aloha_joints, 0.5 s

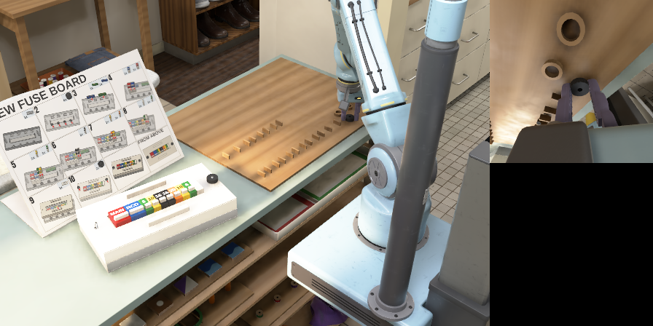R joints 22 39 -25 117 21 37 -30, 401 -294 25, 0 1 -100, -75 -67 0, 24. Torso joints 530. Base. Camera -423 960 948, 56 -58 -59, -72 -69 -1
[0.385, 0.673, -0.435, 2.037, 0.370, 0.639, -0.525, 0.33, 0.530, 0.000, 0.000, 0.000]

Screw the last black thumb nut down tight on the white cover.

[0.360, 0.631, -0.467, 2.033, 0.320, 0.693, -0.512, 0.00, 0.530, 0.000, 0.000, 0.000]
